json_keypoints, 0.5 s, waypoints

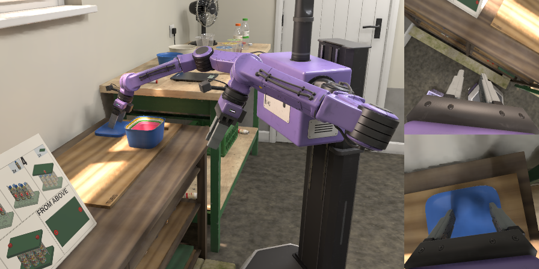R 622 -602 779, 35 -21 -91, -51 -86 0, 79. L 437 249 984, 41 -9 -91, -21 -98 0, 37. Base. Camera 775 1290 1411, -27 -90 -35, -96 29 -1
{"right": {"points": [579.9, -577.2, 888.8, 647.6, -559.7, 779.4, 597.2, -644.9, 779.4]}, "left": {"points": [387.0, 259.6, 1093.2, 430.6, 220.9, 984.5, 442.6, 276.2, 984.4]}, "base": [0.0, 0.0, 0.000]}

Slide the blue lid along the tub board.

{"right": {"points": [595.8, -541.6, 886.1, 663.0, -523.7, 776.5, 612.6, -609.0, 776.4]}, "left": {"points": [387.9, 259.2, 1093.4, 431.4, 220.7, 984.7, 443.4, 275.9, 984.6]}}
